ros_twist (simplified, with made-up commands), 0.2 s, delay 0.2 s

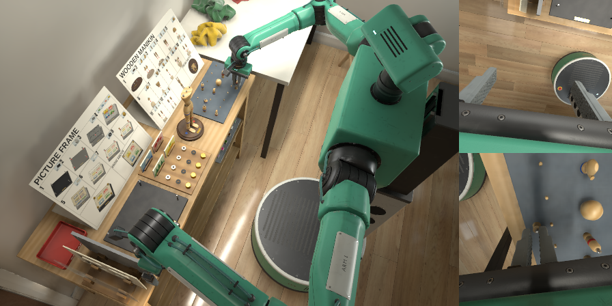R 552 -301 48, 0 0 -100, 100 -6 0, 12. L 436 564 366, 0 0 -100, 0 -100 0, 110. Base. Camera 245 717 1252, 15 -48 -86, -93 -36 4

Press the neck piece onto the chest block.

right_twist: {linear: {x: 0.001, y: 0.000, z: -0.026}, angular: {x: 0.00, y: 0.00, z: 0.00}}
right_gripper: {position: 0.012}
left_twist: {linear: {x: 0.000, y: 0.000, z: 0.000}, angular: {x: 0.00, y: 0.00, z: 0.00}}
left_gripper: {position: 0.110}
cmd_vel: {linear: {x: 0.000, y: 0.000}, angular: {z: 0.00}}
